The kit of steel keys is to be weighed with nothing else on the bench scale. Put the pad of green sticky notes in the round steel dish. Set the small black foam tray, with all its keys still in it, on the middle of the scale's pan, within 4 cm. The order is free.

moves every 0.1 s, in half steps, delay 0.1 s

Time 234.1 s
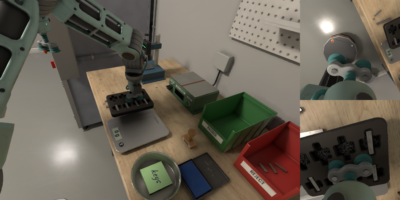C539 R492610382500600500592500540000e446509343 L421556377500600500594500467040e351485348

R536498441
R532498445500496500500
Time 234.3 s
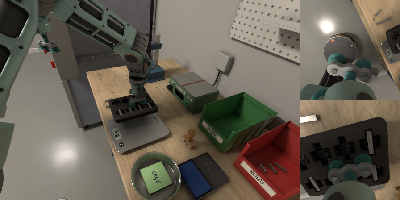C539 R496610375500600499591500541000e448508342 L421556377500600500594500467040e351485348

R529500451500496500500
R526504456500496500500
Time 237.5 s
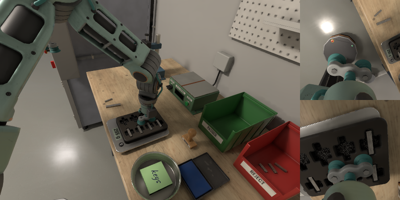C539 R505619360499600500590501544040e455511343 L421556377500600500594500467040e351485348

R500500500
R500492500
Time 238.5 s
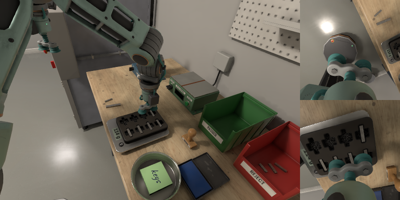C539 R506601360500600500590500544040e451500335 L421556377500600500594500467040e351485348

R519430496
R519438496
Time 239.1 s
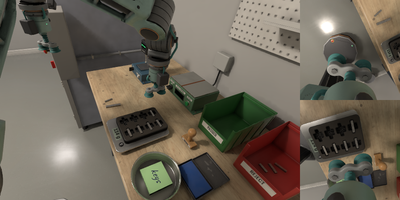C539 R511582358500600500590500544040e452492326 L421556377500600500594500467040e351485348

hold
R500500500
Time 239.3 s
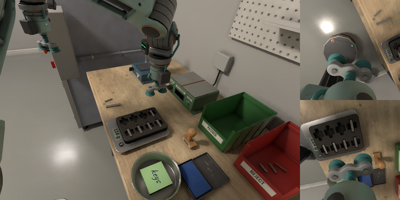C539 R512580358499600500590501544040e452492325 L421556377500600500594500467040e351485348

hold
hold
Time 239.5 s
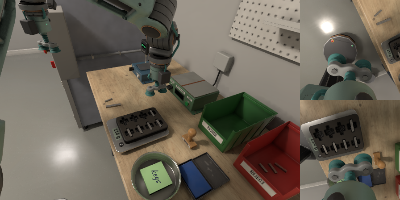C539 R512580358499600500590501544040e452492325 L421556377500600500594500467040e351485348

hold
hold
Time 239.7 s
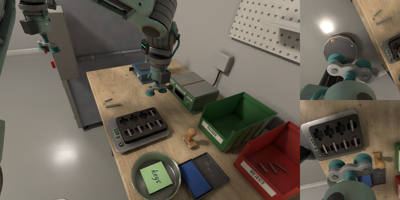C539 R512580358499600500590501544040e452492325 L421556377500600500594500467040e351485348

hold
hold
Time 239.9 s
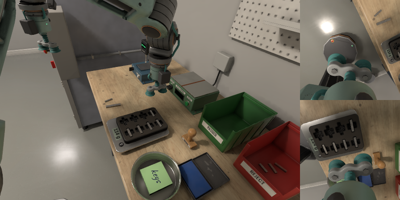C539 R512580358499600500590501544040e452492325 L421556377500600500594500467040e351485348

hold
hold
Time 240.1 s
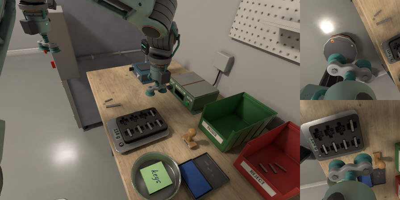C539 R512580358499600500590501544040e452492325 L421556377500600500594500467040e351485348

done
